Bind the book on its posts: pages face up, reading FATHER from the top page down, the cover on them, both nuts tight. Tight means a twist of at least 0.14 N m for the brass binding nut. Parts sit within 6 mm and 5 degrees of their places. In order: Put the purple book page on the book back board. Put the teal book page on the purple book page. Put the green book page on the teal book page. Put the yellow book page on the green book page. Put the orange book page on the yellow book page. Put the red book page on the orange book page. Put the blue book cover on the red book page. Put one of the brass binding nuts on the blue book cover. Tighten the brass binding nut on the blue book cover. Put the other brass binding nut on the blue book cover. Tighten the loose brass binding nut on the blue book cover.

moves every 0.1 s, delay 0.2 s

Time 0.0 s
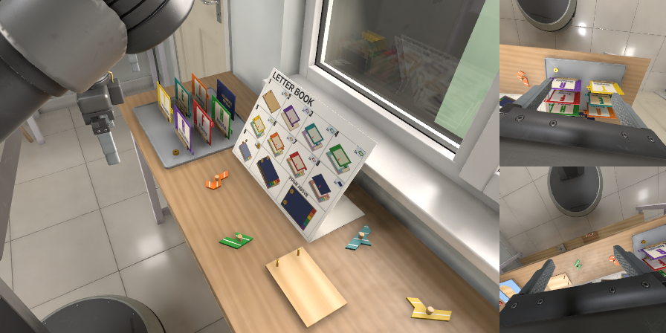C542 R432605380500600500463500593110e471522334 L413614488500600500463500593110e357516494

hold
R500498500 L500497500
R500492500e500492500 L500492500e500492500
R500484500e500484500 L500484500e500484500
R500476499e500477499 L500477499e500478500
R499472499e499474498 L500472499e498475498
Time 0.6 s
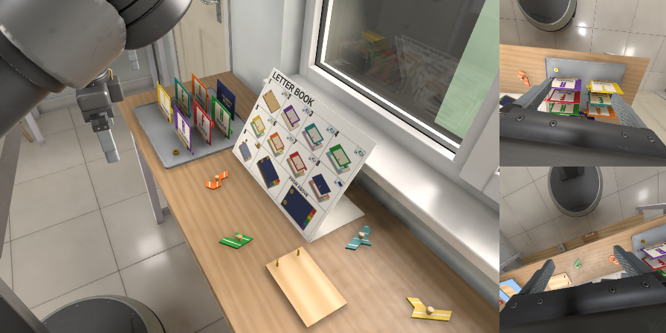C542 R432603380500600500463500593110e471521334 L413612488500600500463500593110e357515494

R500474500e499475499 L500473499e499476498
R500478500e500478500 L500477500e500478500
R500479500e500479500 L500479500e500478500
R500479500e500479500 L500479501e500478500
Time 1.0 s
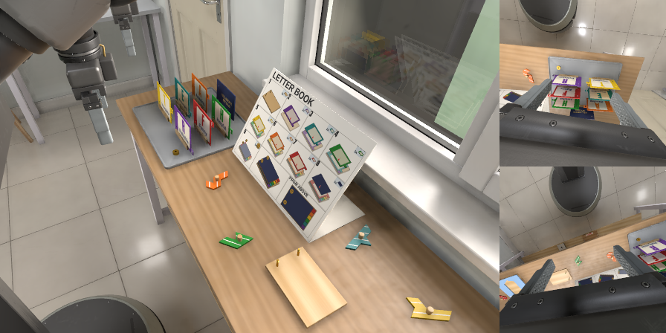C542 R432592380500600500463500593110e471511333 L413601488500600500463500593110e356505493

R500479500e500479500 L500479500e500479500
R500480499e500479500 L500479499e500480501
R500480499e500480501 L500480499e501480501
R500484500e502482502 L500484500e502481502
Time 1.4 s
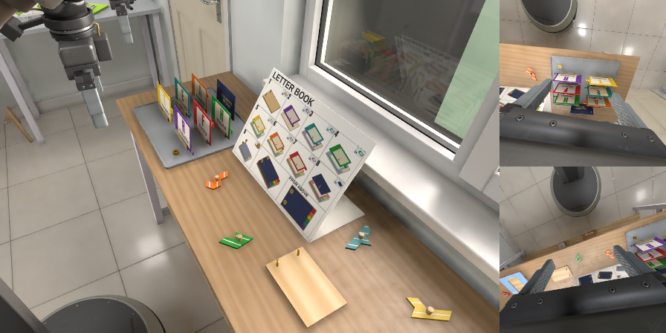C542 R432584380500600500463500593110e471502333 L413592488500600500463500593110e356496493

R500490500e502489503 L500491500e502487502
Re501496501
R500500500
hold
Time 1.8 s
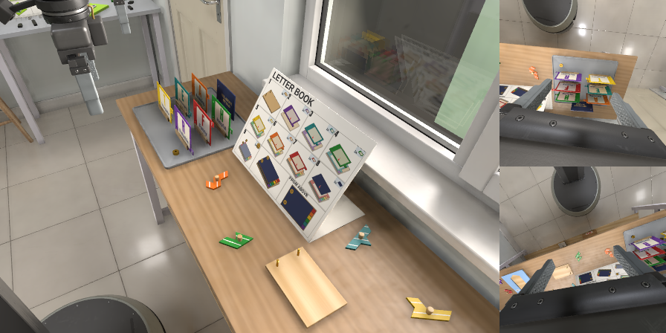C542 R432578380500600500463500593110e471495334 L413587488500600500463500593110e357489494

hold
hold
B502500500
B512500498
